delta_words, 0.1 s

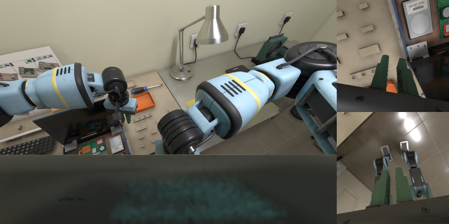R 22 446 121, 0 100 0, 100 0 0, 11. L -186 493 309, -7 99 -8, -99 -6 9, 15. Base. Head 0 54. Camera 1417, 0 81 58, 100 0 0

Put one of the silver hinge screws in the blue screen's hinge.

R right 0 L right 5 down 9 away 14 cw 9 B500500500 E500500
